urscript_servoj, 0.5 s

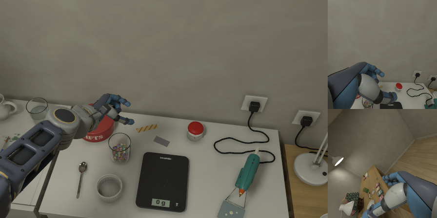R joints 10 -13 19 145 -20 -33 123, 613 0 396, 59 81 -1, 77 -56 -32, 81, tips 13 -10 103, 18 89 104, 3 90 105, -11 90 102. L joints 87 -13 8 127 74 18 -12, 378 540 407, 78 23 -58, 31 -95 4, 32, tips 13 -8 105, 13 -68 105, 5 -37 62, -9 -34 56. Torso joints 530. Camera 497 -26 1125, -3 63 -77, 99 11 5
servoj([0.1815, -0.2200, 0.3357, 2.5235, -0.3432, -0.5802, 2.1526]) # right
rq_move(0) # right
set_thumb([0.013, -0.010, 0.103]) # right
set_index([0.018, 0.089, 0.104]) # right
set_middle([0.003, 0.090, 0.105]) # right
set_ring([-0.011, 0.090, 0.102]) # right
servoj([1.5188, -0.2201, 0.1374, 2.2193, 1.2856, 0.3225, -0.2112]) # left
rq_move(154) # left
set_thumb([0.013, -0.008, 0.105]) # left
set_index([0.013, -0.068, 0.105]) # left
set_middle([0.005, -0.037, 0.062]) # left
set_ring([-0.009, -0.034, 0.056]) # left
set_torso([0.530])

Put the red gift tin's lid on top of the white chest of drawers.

servoj([0.1811, -0.2208, 0.3343, 2.5236, -0.3449, -0.5797, 2.1541]) # right
servoj([1.6569, 0.0261, 0.1959, 2.1240, 0.6189, 0.2947, 0.4118]) # left
rq_move(226) # left
set_thumb([0.014, -0.027, 0.102]) # left
set_index([0.014, -0.049, 0.102]) # left
set_middle([0.005, -0.037, 0.060]) # left
set_ring([-0.009, -0.034, 0.053]) # left
